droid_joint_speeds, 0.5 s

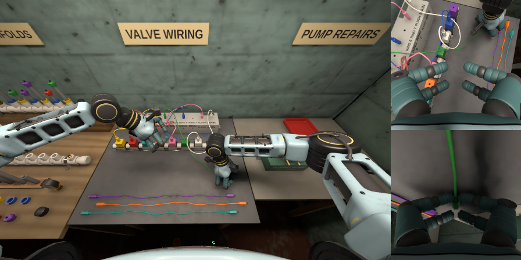R joints 72 30 -102 103 78 -97 111, 345 -151 2, -24 -35 -90, 82 -57 0, 6, tips 19 -11 108, 19 11 107, -19 11 109, -19 -11 109. L joints 81 65 -83 121 100 -58 67, 440 116 188, 15 -56 -81, -97 -26 0, 22, tips 19 19 109, 19 -19 109, -19 -19 109, -19 19 109. Torso joints 693. Base. Head 0 49. Camera 130 1 590, 66 0 -75, 0 -100 0

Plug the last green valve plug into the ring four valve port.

[0.00, 0.00, 0.00, 0.00, 0.00, 0.00, 0.00, 1.00, 0.000, 0.025, -0.021, 0.000, -0.036, -0.033, 0.000, -0.038, -0.035, 0.000, 0.038, -0.035, 0.00, 0.00, 0.00, 0.00, 0.00, 0.00, 0.00, 0.80, 0.000, 0.000, 0.000, 0.000, 0.000, 0.000, 0.000, 0.000, 0.000, 0.000, 0.000, 0.000, 0.000, 0.000, 0.000, 0.000, 0.00, 0.00]
